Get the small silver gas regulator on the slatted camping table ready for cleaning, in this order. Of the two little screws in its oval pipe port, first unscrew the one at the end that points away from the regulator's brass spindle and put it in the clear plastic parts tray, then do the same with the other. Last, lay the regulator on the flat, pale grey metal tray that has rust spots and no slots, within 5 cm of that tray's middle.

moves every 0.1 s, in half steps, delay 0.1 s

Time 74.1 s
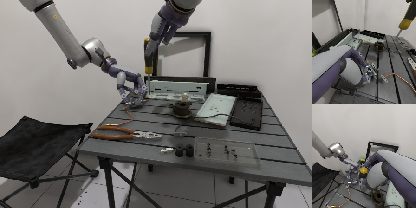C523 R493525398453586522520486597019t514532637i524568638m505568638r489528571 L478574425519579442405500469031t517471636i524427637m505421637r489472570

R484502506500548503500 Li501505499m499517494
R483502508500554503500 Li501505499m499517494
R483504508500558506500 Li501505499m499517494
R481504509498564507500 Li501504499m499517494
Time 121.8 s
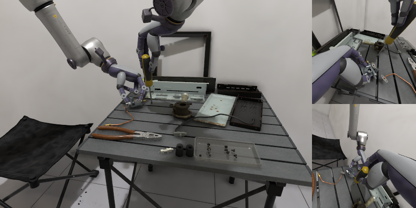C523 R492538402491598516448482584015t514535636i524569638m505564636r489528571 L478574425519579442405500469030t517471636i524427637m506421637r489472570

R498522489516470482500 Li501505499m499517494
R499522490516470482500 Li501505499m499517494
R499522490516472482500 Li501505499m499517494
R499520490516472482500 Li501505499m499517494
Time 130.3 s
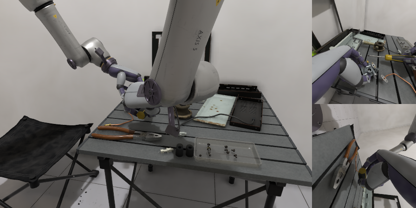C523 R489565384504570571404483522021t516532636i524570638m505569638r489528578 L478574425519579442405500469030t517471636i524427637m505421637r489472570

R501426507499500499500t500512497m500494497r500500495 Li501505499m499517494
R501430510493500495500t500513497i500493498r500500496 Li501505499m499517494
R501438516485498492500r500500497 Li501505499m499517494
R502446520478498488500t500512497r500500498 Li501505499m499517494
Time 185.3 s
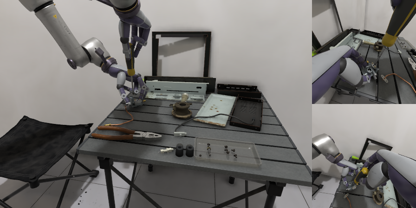C523 R479530411485596524549487586015t512535636i524569638m506565638r489528571 L478574425519579441405500469031t517471636i524427637m506422637r489472570

R497500500501582507500 Lt496479494i501504499m499517494
R497498500501584507500 Li501504499m499517494
R500500500501588510500 Li501504500m499517494
R499500501501592510500 Li501504500m499517494
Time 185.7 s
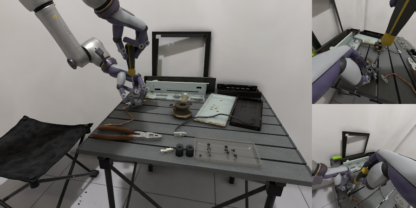C523 R479530411496595531590491541015t513535636i524569638m505565637r489528571 L478574425519579441405500469031t517471636i524427637m505422637r489472570

R496500501501596510500 Li501504499m499517494
R496500501501598510500 Lt496480494i501504499m499516494
R497500503502600511500 Lt496482495i501503499m499516494
R497500503502598511500 Li501503499m499515494
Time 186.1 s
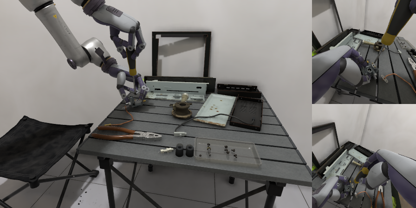C523 R479530410511595530596498471015t513535636i524569638m505565637r489528571 L478574425519579441405500469031t517471636i524427637m505421637r489472570

R497500503502598511500 Li501503499m499515494
R497500503501582510500 Li501503500
R499502501501556507500 Lt496480494i501504499m499516494
R501504501501530504500 Lt496479494i501504499m499517494
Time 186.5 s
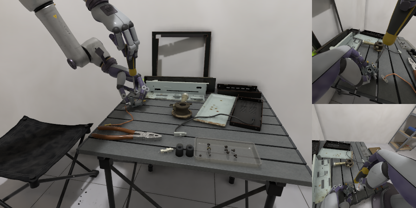C523 R478530410520596520558505419015t513535636i524569638m506565637r489528571 L478574425519579442405500469031t517471636i524427637m506422637r489472570

R503506500 Li501504499m499517494
R501510501500502500500 Lt496480494i501504499m499516494
R501510501 Li501504499m499516494
R501508501 Li501504499m499516494
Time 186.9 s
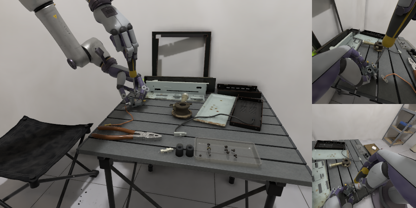C523 R478532411521596518550506414015t513535636i524569638m505565637r489528571 L478574425519579441405500469031t517471636i524427637m506422637r489472570

Lt496479494i501504499m499517494
Li501504499m499517494
R500500500 Li501504500m499517494
Li501504500m499517494
R501498499501500501500 Li501504499m499517494
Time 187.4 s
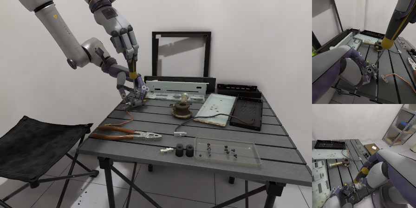C523 R478533411521596518550506414015t513535636i524569638m505565637r489528571 L478574425519579441405500469031t517471636i524427637m505422637r489472570

R507496496503500506500 Lt496480494i501504499m499516494
R507496496503500506500 Lt496481495i501503499m499516494
R500498497 Lt496482495i501503499m499516494
R496500501 Li501503500m499516495
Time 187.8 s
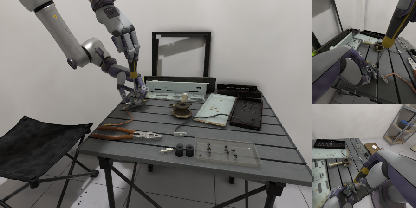C523 R479532410518596520550508414015t513535636i524569638m505565637r489528571 L478574425519579441405500469031t517471636i524427637m505421637r489472570

R499506501 Li501503500m499516495
R500508500 Lt496480494i501504499m499516494
Lt496481495i501503499m499516494
Lt496482495i501503499m499515494
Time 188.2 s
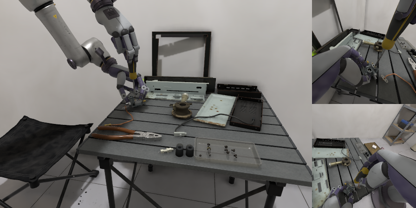C523 R479533410518596520550508414015t513535636i524569638m505565637r489528571 L478574425519579441405500469031t517471636i524427637m505421638r489472570

Lt496483495i501503499m499515494
Rt504517495 Li501503499m499515494
Lt496482495i501503500m499515495
R500502500 Lt497480494i501504499m499516494
R500506500 Lt497478494i501505500m499517494
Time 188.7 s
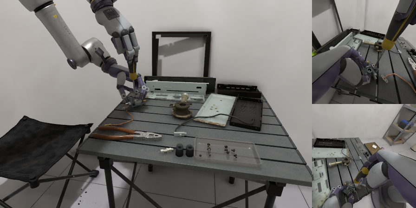C523 R479533410518596520550508414015t514535636i524569638m505565637r489528571 L478574425519579442405500469031t517471636i524427637m506422637r489472570

R500508500 Lt497479494i501504499m499517494
R500506500 Li501504499m499516494
R499506501 Lt496481494i501504499m499516494
Lt496481495i501503499m499515494
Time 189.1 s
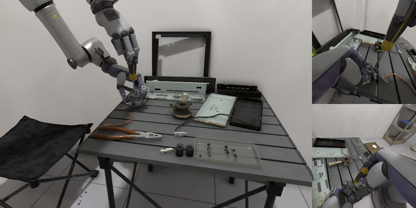C523 R479534410518596520550508414015t514535636i524569638m505565637r489528571 L478574425519579442405500469031t517471636i524427637m506422637r489472570

R500504500 Li501503499m499515494
Lt496482495i501503499m499516494
R503504500500488500500 Lt496481494i501504499m499516494
R501506501499472499500 Lt496479494i501504499m499517494
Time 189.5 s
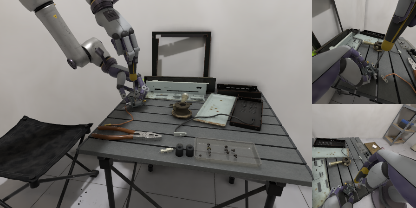C523 R479534410518596520550508414015t514535636i524569638m505565637r489528571 L478574425519579442405500469031t517471636i524427637m505421637r489472570

R503506500499450496500 Li501505499m499517494
R501504501498428491500 Li501505499m499517494
R500504500498412489500 Li501505499m499517494
R499504499498406489500t503518494i499485495 Li501505499m499517494
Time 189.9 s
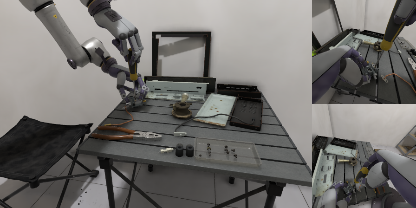C523 R479534411514596525577505437015t515535636i524569638m506564637r489528571 L478574425519579442405500469031t517471636i524427637m506422637r489472570

R503504500496404490500 Li501505499m499517494
R501504501496404490500 Li501504499m499517494
R500504500498404489500 Li501504499m499517494
R500504500498404489500t502519494i499484494 Li501504499m499517494
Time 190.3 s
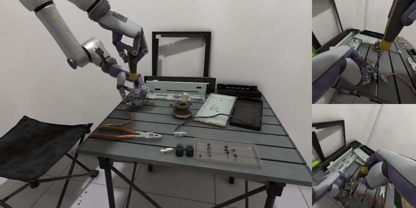C523 R480534411502596529600497504015t515535636i524569638m505564637r489528571 L478574425519579441405500469031t517471636i524427637m506422637r489472570

R501504504496404490500 Li501504499m499517494
R503504503498406491500 Li501504499m499517494
R500504500499412490500 Li501504499m499517494
R496504498499420490500 Li501504499m499517494
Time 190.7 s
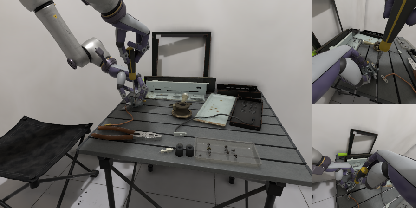C523 R480534412490597524572491569015t515535636i524570638m506564637r489528571 L478574425519579442405500469031t517471636i524427637m505422637r489472570

R500504500499426493500 Li501504499m499517494
R501504499500434494500 Li501504499m499517494
R501504499500438494500 Li501504499m499517494
R500504503499444496500 Li501504499m499517494
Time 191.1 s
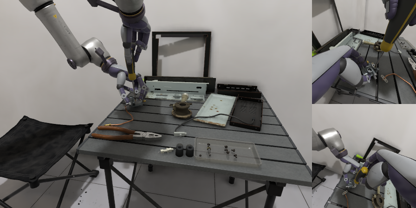C523 R479534412485598515524488596015t515535636i524570638m506564637r489528571 L478574425519579442405500469031t517471636i524427637m505422637r489472570

R499504501499450496500 Li501505499m499517494
R496504498500454494500t500519493i499483494 Li501505499m499517494
R499504499502458496500 Li501505499m499517494
R501504501501462499500 Li501505499m499517494
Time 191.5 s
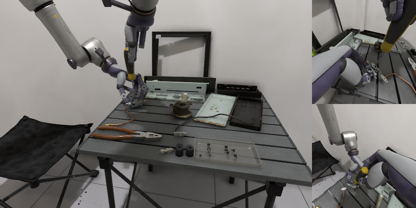C523 R479534412485599508484490598015t515535636i524570638m505564637r489528571 L478574425519579442405500469031t517471636i524427637m505422637r489472570

R500504500501464499500t501519493m500497498 Li501504499m499517494
R497504500500464497500t502520493i499482494m500496498 Li501504499m499517494
R499504501499468499500t502521493 Li501504499m499517494
R502506496500476500500t502522492i499481493m500495498 Li501504499m499517494
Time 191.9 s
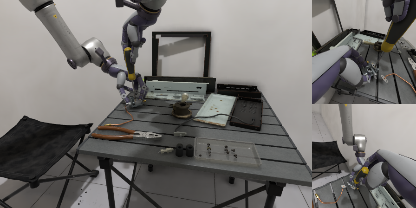C523 R478534412487599504457491590015t514536636i524570638m506564637r489528571 L478574425519579442405500469031t517471636i524427637m506422637r489472570

Li501504499m499517494
Li501504499m499517494
R499504501499500501500 Li501504500m499517494
Li501505499m499517493
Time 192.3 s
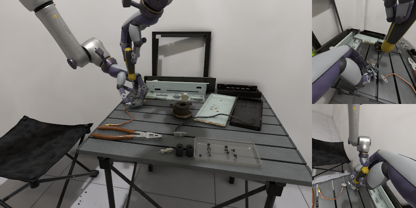C523 R479534411487599502448491585014t514536636i524570638m505564637r489528571 L478574425519579442405500469031t517471636i524427637m505422637r489472570

Li501505499m499517494
Li501504499m499517494
R500500500 Lt496480494i501504499m499516494
R500492500 Li501504499m499516494
